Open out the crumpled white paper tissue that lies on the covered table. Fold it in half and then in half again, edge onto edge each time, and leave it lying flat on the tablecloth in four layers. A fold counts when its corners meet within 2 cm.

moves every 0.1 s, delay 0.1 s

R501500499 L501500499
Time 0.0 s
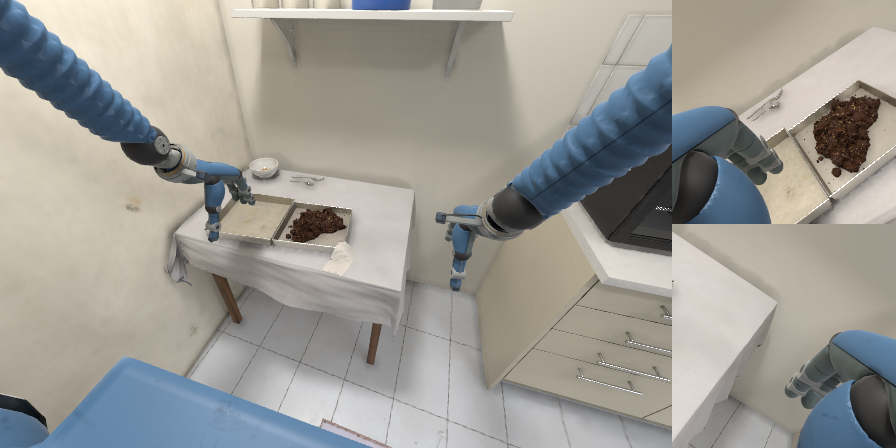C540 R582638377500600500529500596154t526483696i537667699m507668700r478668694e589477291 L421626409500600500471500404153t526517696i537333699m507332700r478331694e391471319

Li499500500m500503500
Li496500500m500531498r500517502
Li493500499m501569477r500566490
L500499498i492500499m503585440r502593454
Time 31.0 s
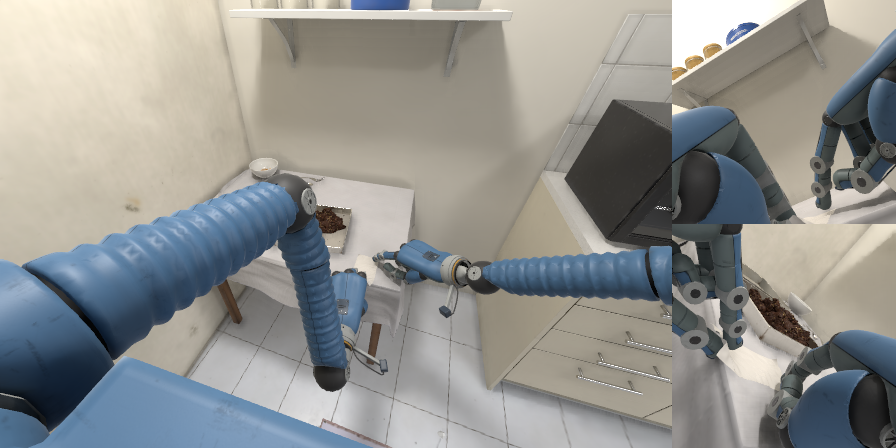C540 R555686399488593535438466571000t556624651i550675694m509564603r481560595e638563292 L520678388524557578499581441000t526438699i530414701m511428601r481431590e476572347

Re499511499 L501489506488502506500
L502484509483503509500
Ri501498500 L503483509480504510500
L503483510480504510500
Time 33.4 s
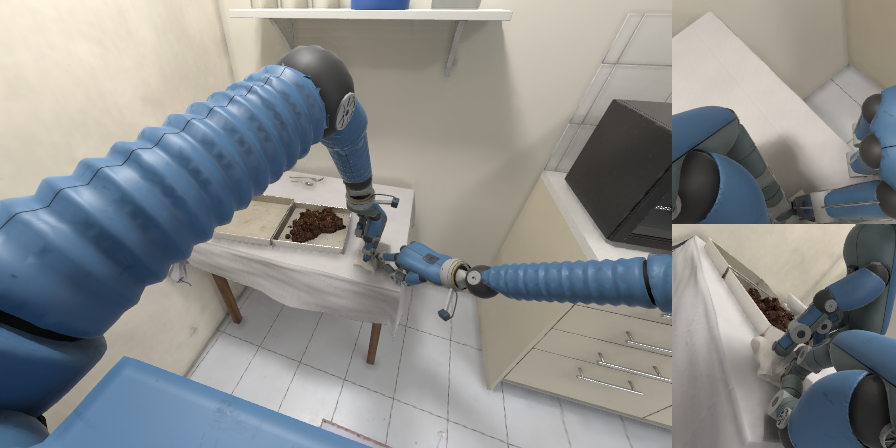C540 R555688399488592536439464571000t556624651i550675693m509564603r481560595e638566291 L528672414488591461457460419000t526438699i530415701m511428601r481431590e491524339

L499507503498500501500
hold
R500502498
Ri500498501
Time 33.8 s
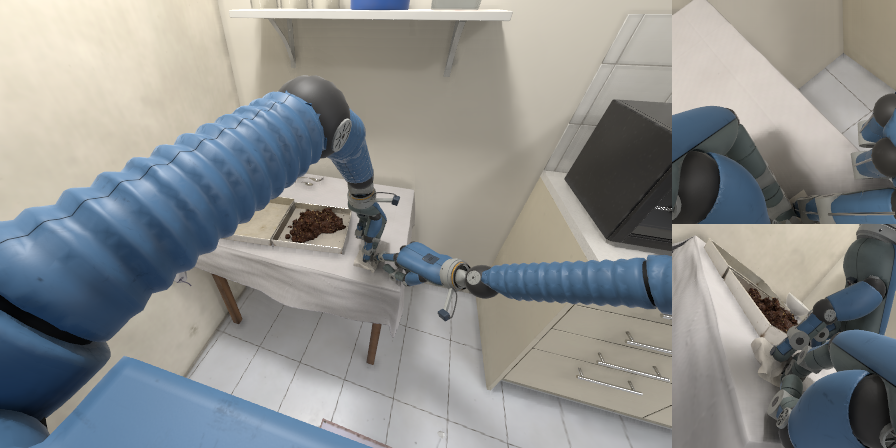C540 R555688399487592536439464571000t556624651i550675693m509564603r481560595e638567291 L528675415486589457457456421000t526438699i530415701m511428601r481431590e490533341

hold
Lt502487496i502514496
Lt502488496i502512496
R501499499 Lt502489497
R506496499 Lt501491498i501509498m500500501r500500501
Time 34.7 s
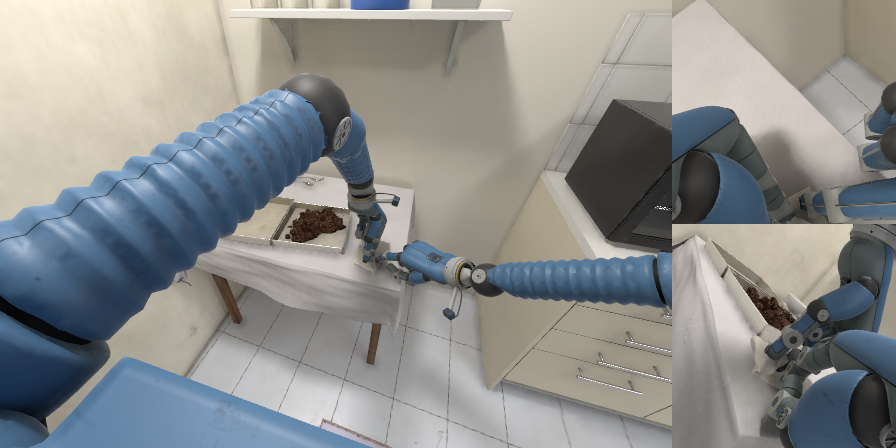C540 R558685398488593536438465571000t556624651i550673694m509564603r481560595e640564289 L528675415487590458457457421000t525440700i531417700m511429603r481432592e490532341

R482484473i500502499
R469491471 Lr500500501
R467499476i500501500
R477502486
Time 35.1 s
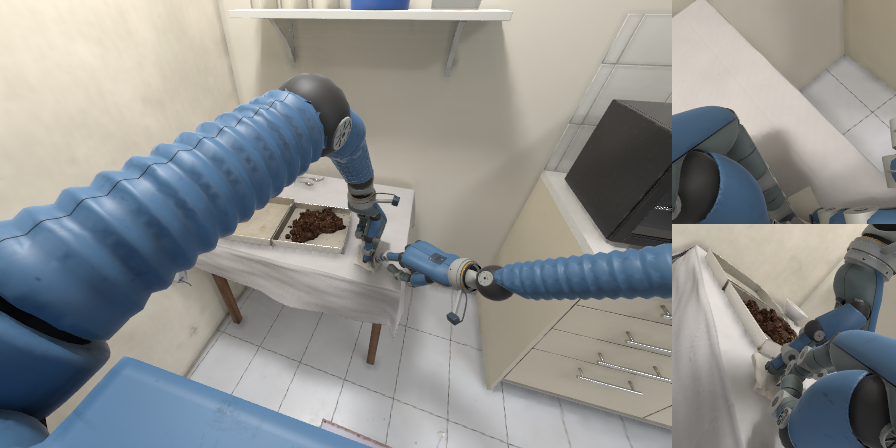C540 R555679391488592536439464571000t556624651i550675693m509564603r481560595e641554290 L528675415487590458457456421000t525440700i531417700m511429605r481432593e490532341

R490502494 L499500499
hold
hold
hold
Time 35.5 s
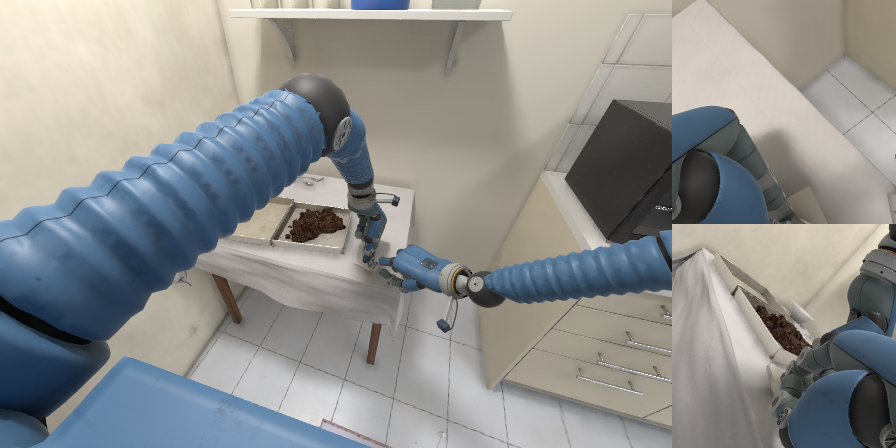C540 R550680387489593535439465571000t556624651i550676693m509564603r481560595e637550294 L528675415487590458457457421000t525440700i531417700m511429605r481432594e490532341

hold
hold
R498500499
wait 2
R498500499
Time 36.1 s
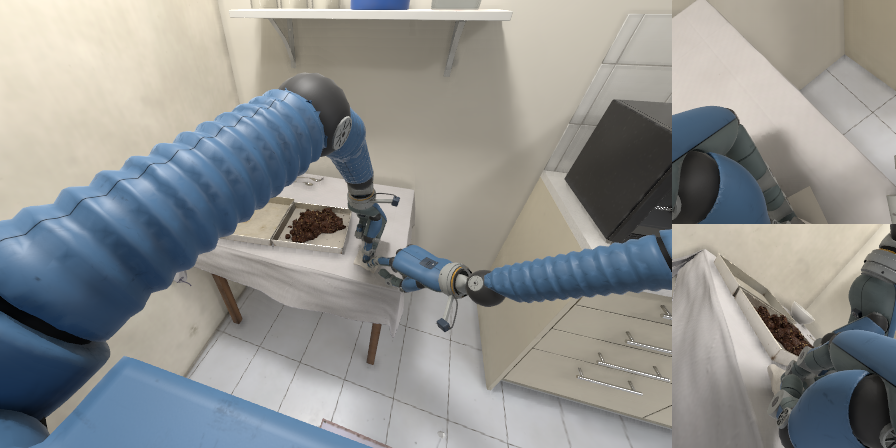C540 R549680387488593535438466571000t556624651i550676693m509564603r481560595e637550294 L528675415487590458457457421000t526440700i531417700m511429605r481432594e490532341

hold
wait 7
R513496502
R526494505
R531496516
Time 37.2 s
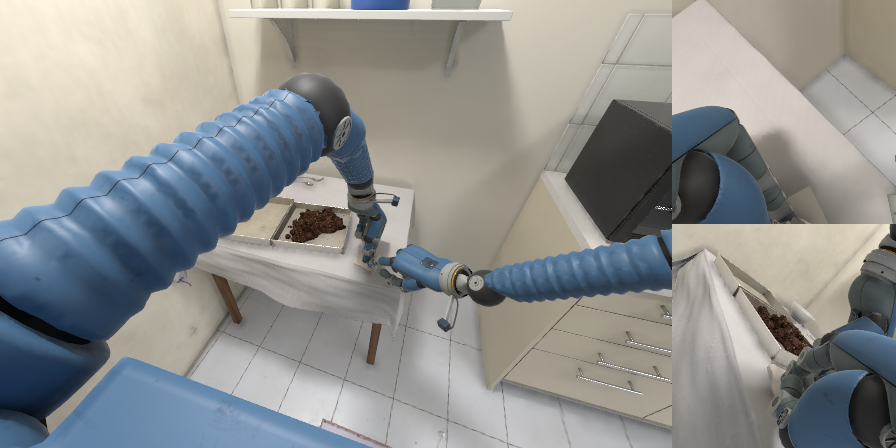C540 R551679387489593535438466571000t556624651i550676693m509564603r481560595e637550294 L528675415487590458457457421000t526440700i531417700m511429605r481432594e490532341

R524502524
R512510527
R503513525
R496516517
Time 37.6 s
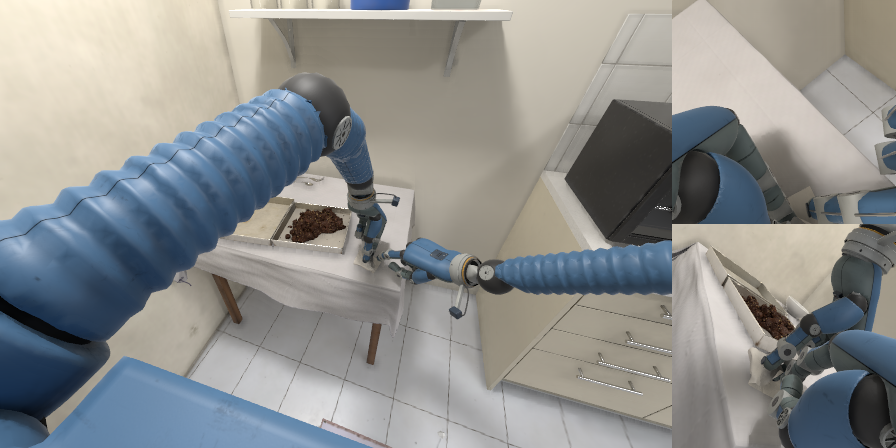C540 R559681395488593534438466571000t556624651i550676693m509564603r481560595e641555290 L528675415487590458457457421000t526440700i531417700m511429605r481432594e490532341

R493517510
R494516504
R496515501
R498510499
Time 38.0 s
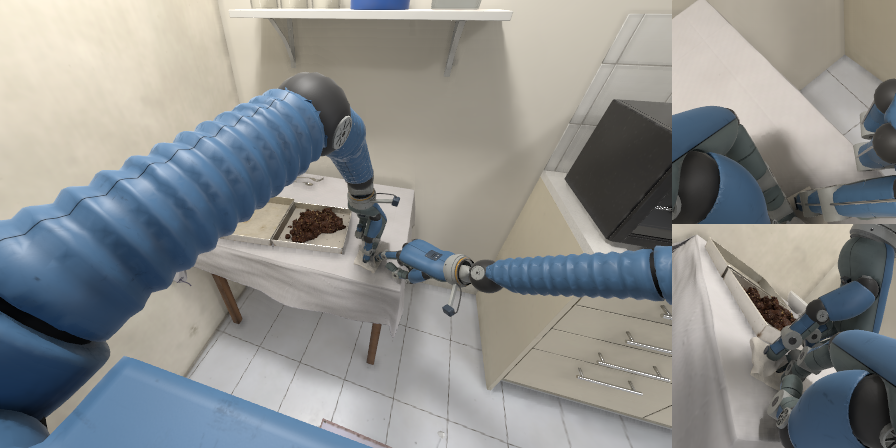C540 R557686399488593534438466571000t556624651i550676693m509564603r481560595e638563291 L528675415487590458457457421000t526440700i531417700m511429605r481432594e490532341

R498505499
L500501501
L502501503
Ri500498500 L503502505
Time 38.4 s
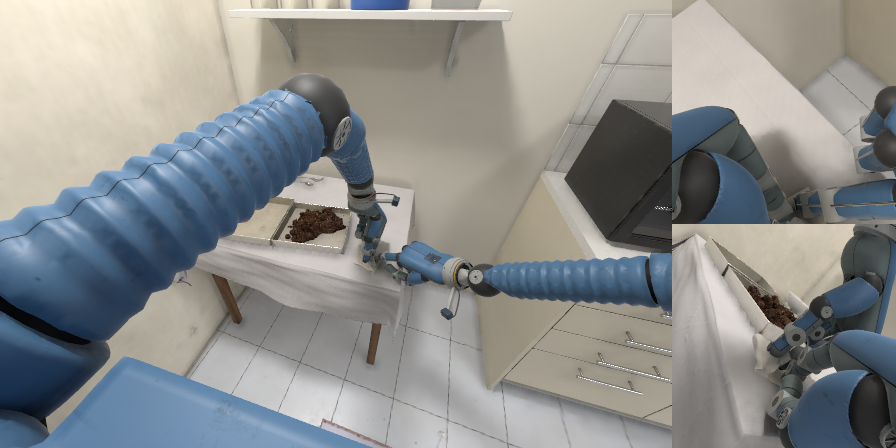C540 R557688399488593535438465571000t556624651i550677693m509564603r481560595e638566291 L528675415487590458457457421000t526440700i531417700m511429605r481432594e490532341

L503501506
L503502506
Ri501498501 L503502505
Ri501497502
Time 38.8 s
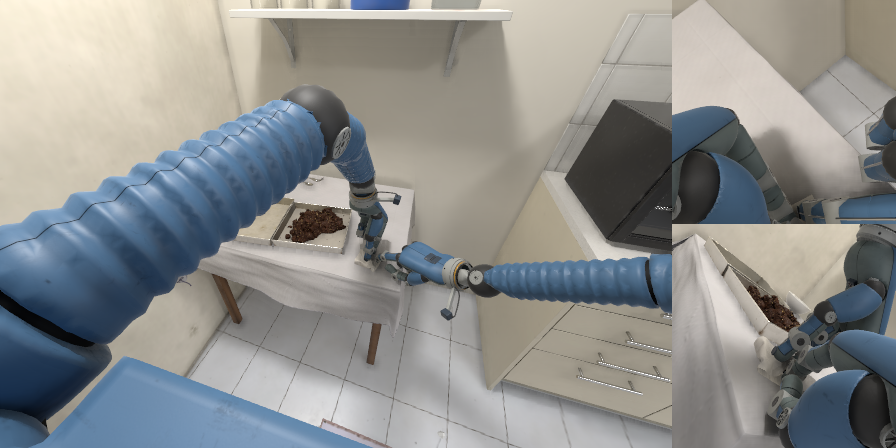C540 R557688399488593535439465571000t556624651i550677692m509564603r481560595e639566290 L530676417487590458457456421000t526440700i531417700m511429605r481432594e490535341

L500500501
hold
Ri500497501
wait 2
Ri500497501 L499500499
hold
L499502499
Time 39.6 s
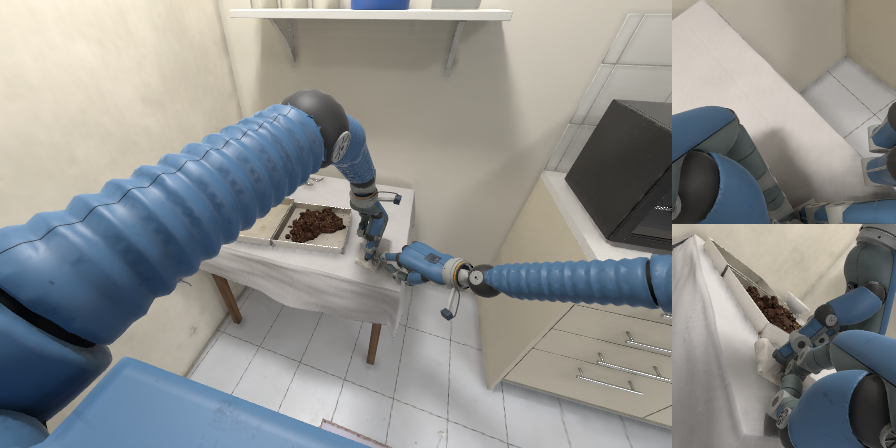C540 R557688399488593536439465571000t556624651i550676693m509564603r481560595e639566290 L530676418487590458457457421000t526440700i531417700m511429605r481432594e490537342

L499505499
L499506499
hold
Ri500496501 Lt501488497i501508498
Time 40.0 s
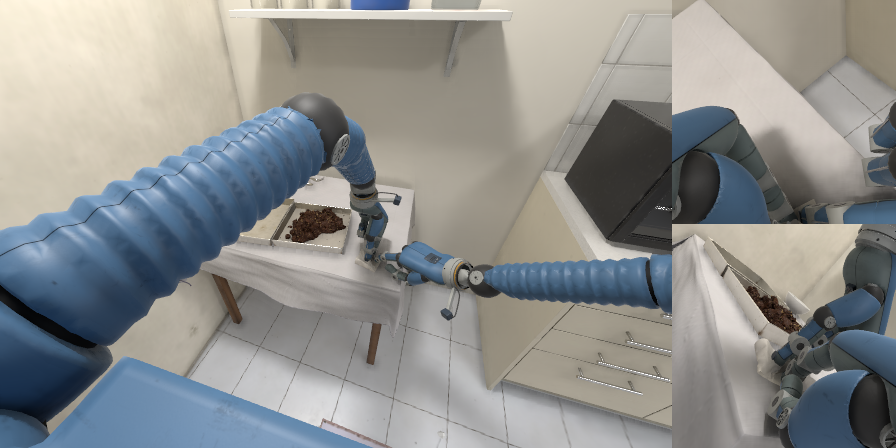C540 R557688399488593536439465571000t556624651i550676693m509564603r481560595e639566290 L530677419487590458457457421000t526440700i531418700m511429605r481432594e490538342

Lt501486496i501509497m500500499r500500499
Lt502485496i502510497m500500498r500499498
Lt502484495i502512496m500499497r500499497
Li502513496
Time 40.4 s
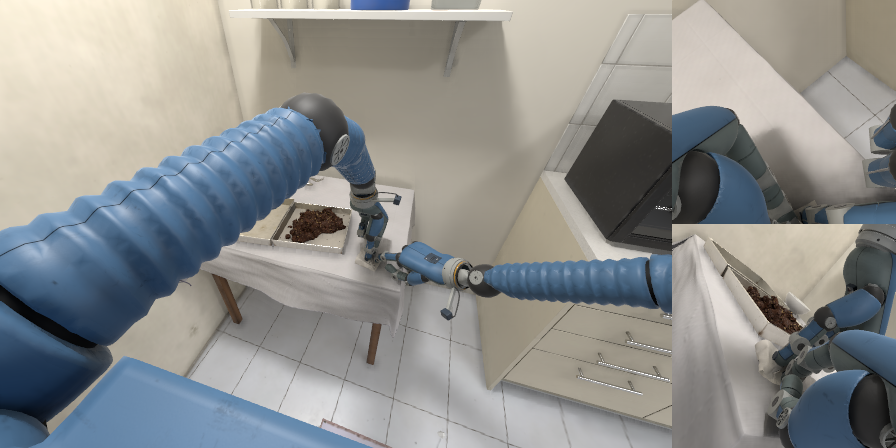C540 R557688400488593536439465571000t556624651i550675693m509564603r481560595e639566290 L530677419487590458457457421000t526440700i531417700m511429603r481432592e490538342

R499499499 Lt502483495
R500495499 Li502513496
R503490497i500497501
R508484493
